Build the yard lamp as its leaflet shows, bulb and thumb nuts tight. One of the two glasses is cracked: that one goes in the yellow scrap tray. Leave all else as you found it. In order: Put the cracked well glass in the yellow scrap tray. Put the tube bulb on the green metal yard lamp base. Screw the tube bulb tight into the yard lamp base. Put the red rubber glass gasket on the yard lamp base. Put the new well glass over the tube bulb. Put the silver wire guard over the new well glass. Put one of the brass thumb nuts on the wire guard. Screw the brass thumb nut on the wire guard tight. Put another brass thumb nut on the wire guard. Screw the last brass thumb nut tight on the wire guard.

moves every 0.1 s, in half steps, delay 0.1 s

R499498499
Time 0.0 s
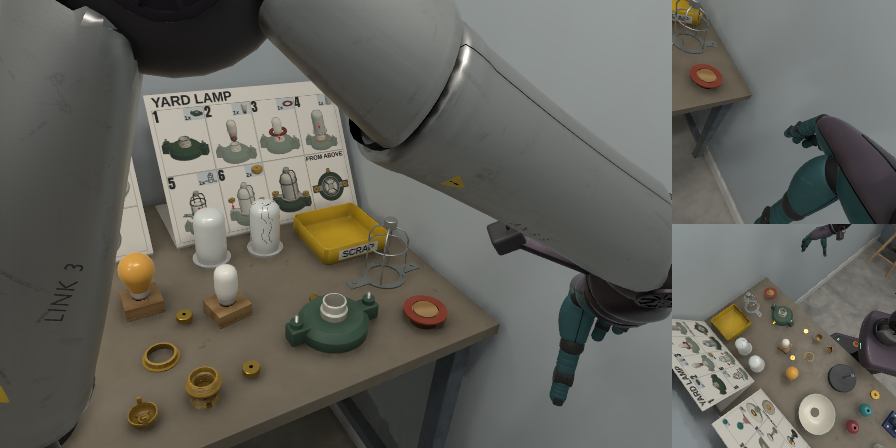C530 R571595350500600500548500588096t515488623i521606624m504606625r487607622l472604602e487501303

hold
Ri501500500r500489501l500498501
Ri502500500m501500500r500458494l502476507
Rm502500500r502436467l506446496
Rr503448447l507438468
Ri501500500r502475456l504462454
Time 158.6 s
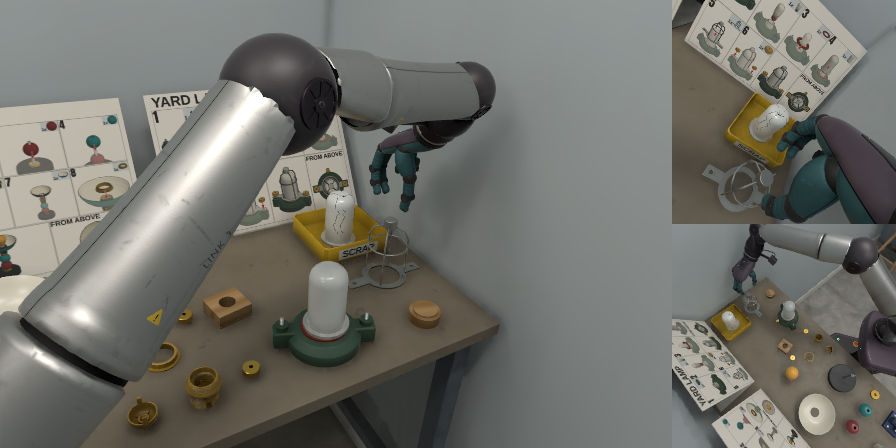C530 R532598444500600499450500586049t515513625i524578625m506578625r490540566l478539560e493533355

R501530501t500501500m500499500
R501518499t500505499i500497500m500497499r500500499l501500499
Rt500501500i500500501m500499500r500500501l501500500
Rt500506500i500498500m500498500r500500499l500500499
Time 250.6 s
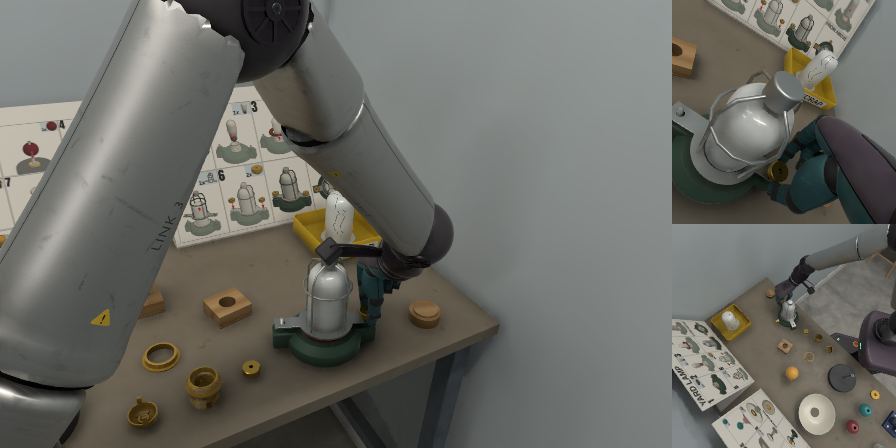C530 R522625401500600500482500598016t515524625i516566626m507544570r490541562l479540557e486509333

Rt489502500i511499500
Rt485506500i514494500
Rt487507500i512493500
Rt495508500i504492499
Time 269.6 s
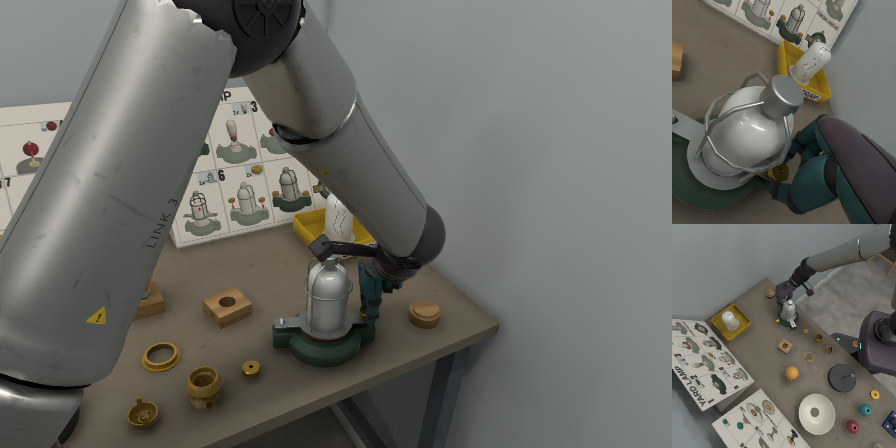C530 R522625401499600500491500600011t513528624i516562625m506545562r490543556l478542550e485508333

R500498500501508499500
R499498499500508500500t506527491
R500498500500508500500
R500498500500508500500
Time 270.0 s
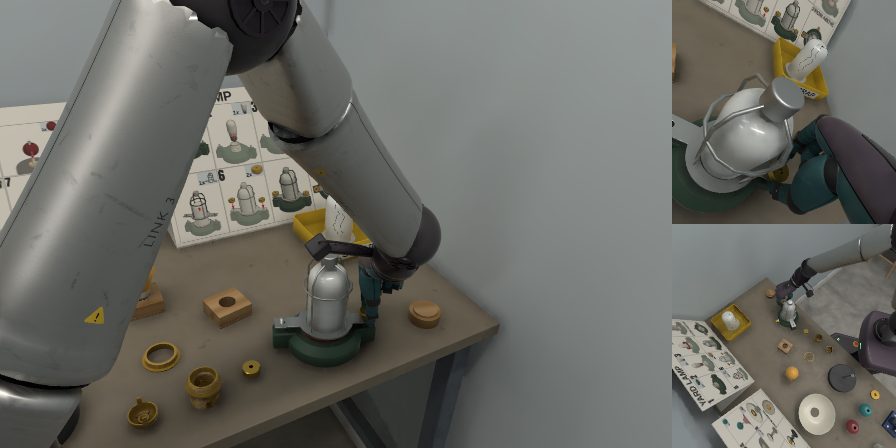C530 R522625401500600500496500600010t513528624i516562625m506545562r490543556l478542550e484508333

hold
R499498499500506500500
R500498500500508500500t508527491
hold
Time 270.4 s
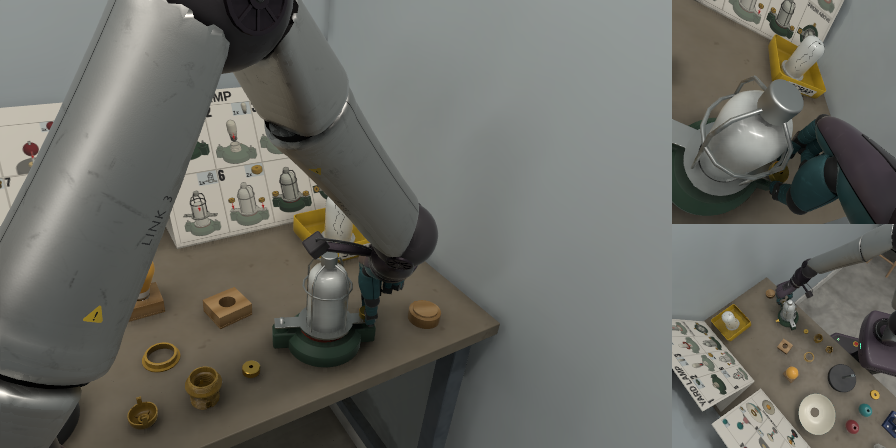C530 R522625401500600500500500600011t512528624i516562625m506545562r490543556l478542550e484508333

hold
hold
R499498499t508523493i502482493
Rt507518496i501490497m500499504
Rt505502501i500505502m499498524r500499501l500500501
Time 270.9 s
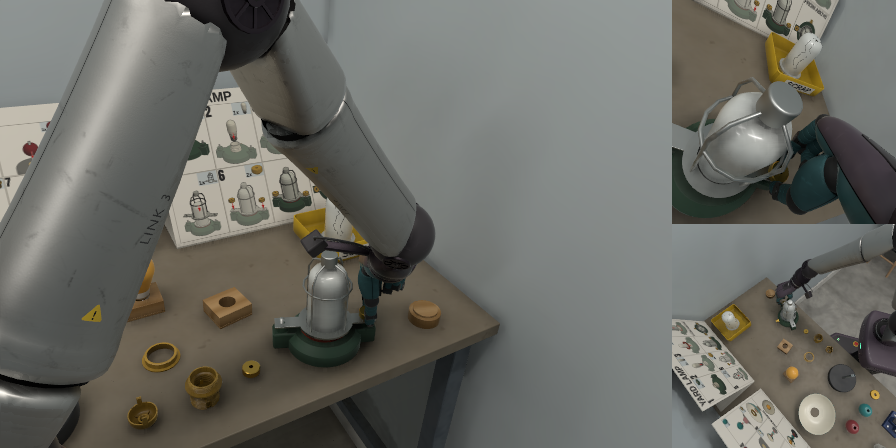C530 R522625401500600500502500600011t513527624i515562625m506545563r490543556l478542550e483507333

Rt502480503i502527503m498520553r500498503
Rt500468500i504536501m500554557r500499505l501498505
Rt500464497i507534498m499556538r500498506l501497506
Ri504516497m501538511r500499504l501498506
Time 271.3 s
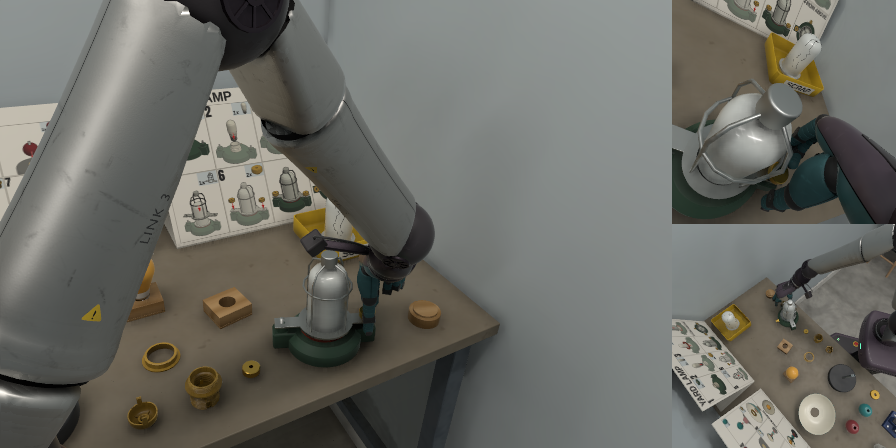C530 R521625402500600500502500600077t514499626i520597627m505587625r490542560l479540555e483507333

Ri504509497m501519500r500500502l500499504
Rm501510499r500500502
Rr500500502l500500502
Rt500501501i501499501m501500500r500500502
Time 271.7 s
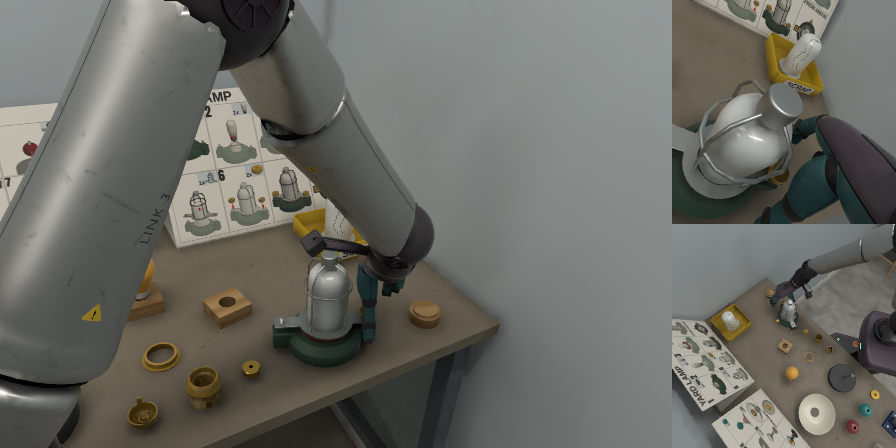C530 R522625402500600500502500600096t515488623i523605624m506605625r490541564l479539559e483507333

R501500499500496500500r500500502
R501500499501492499500t500506501i500493501m500495500r500499502
R500500497501488499500t500507501m500495500
R500500497500482500500t500513501i500489500m500489500
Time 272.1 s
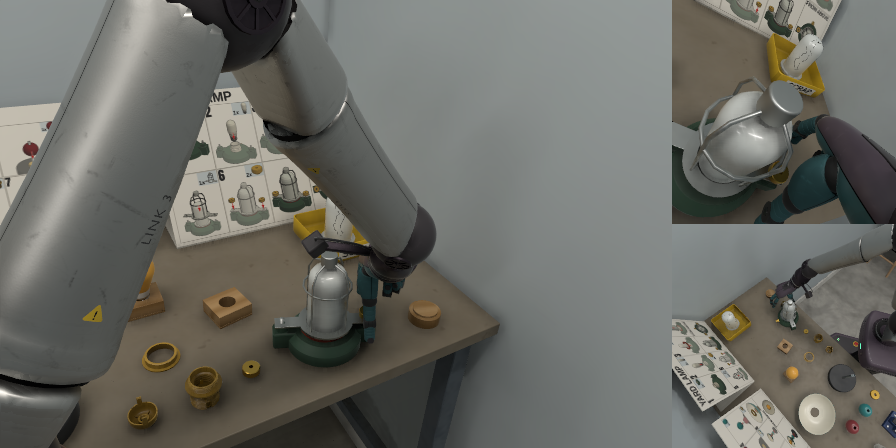C530 R522625402500600500497500600090t515494624i523598625m506600625r490540566l479539560e484508333

R500498497500478500500t500504501i500500501m500499500
R500500497500474500500t500508502i500497501m500497500r500501498l500500498
R500500497500472500500t500504499i500491499m500491500r500501500l501500500
R500500497500470500500i500492499m500488500
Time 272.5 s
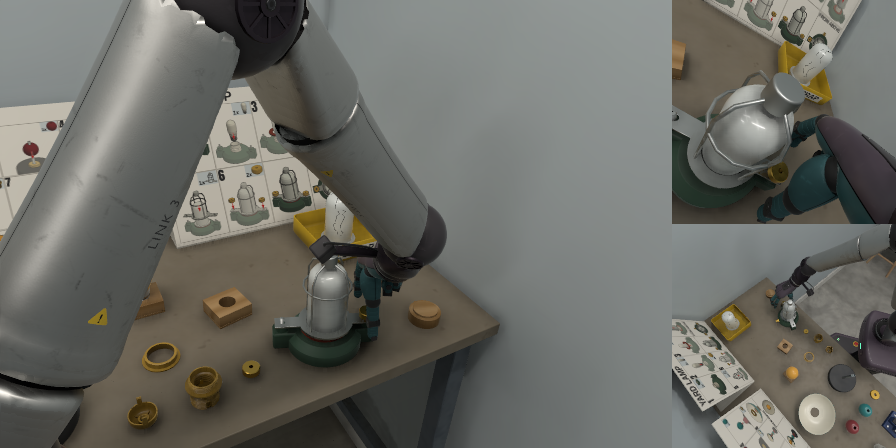C530 R522625401500600500485500599075t515503626i523592627m506595625r490541565l479539559e486509333

R501500499500472500500t500504499i500493499m500488500r500500501l500500501
R500498497503476500500t500509500i500489500m500488500
R500498497503482500500t500511500m500488500
R499500499500486500500i500490500m500495500
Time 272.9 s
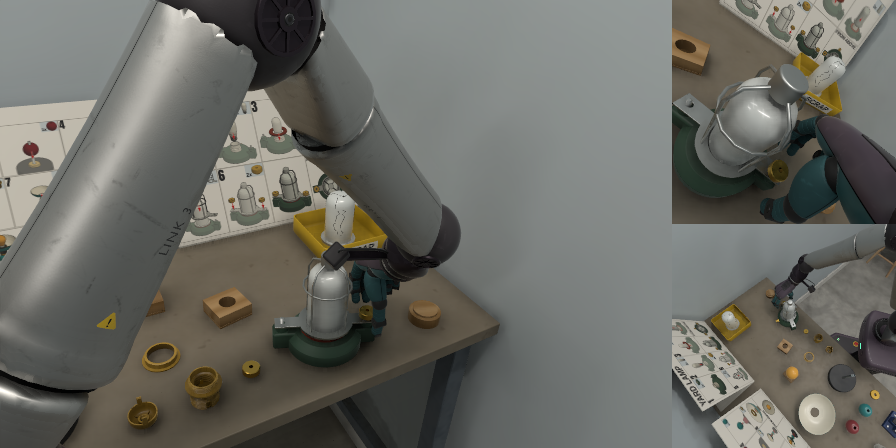C530 R522625401500600501470499595049t515513625i523578626m506577626r490541566l479539560e489511333

R499500499500492500500t500508500m500496500
Rt500503499i500496499m500496499r500500499l500500499
Rt501512498i500492499m500491498r500500497l500500498
Rt500503500i500498500m500498500r500499500l501500500
